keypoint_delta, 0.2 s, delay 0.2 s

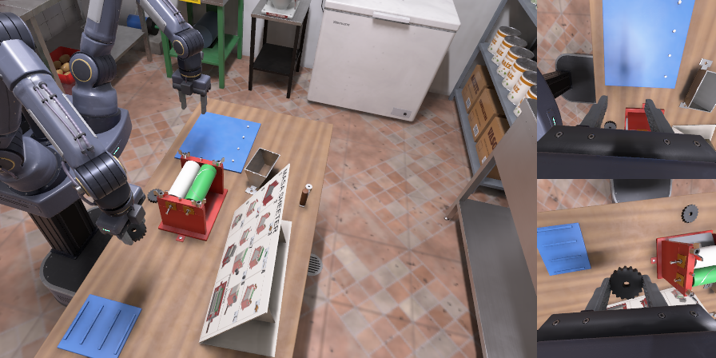R -263 725 479, 4 99 14, 27 -14 95, 49. L -190 718 966, 0 100 0, 96 0 -27, 60. Base. Camera 933, 6 73 68, 100 -8 0

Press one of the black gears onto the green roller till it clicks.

R511524482521497567512471542 L500500500 B500500500
